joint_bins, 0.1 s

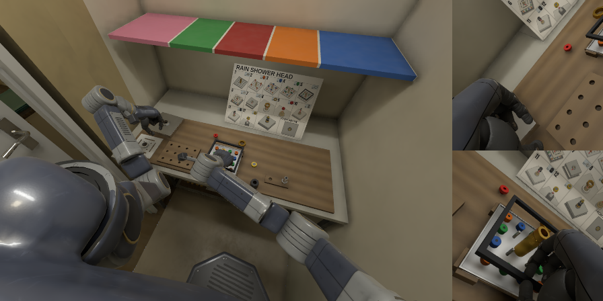R joints -36 45 -47 59 -9 -81 75, 450 205 61, 7 -1 -100, 100 3 7, 0, tips 18 36 106, 19 54 108, 6 45 62, -10 43 56, -22 42 51. L joints 41 40 16 79 25 -102 -60, 461 500 159, 0 0 -100, -97 26 0, 13, tips 16 -27 124, 15 -67 126, 6 -43 74, -10 -40 66, -21 -39 60. Torso joints 655. Camera 103 31 688, 56 23 -80, 39 -92 0

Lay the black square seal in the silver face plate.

127 128 128 124 128 131 129 0 128 128 128 128 128 128 128 128 128 128 128 128 128 128 128 128 128 128 128 128 128 128 33 128 128 128 128 128 128 128 128 128 128 128 128 128 128 128 128
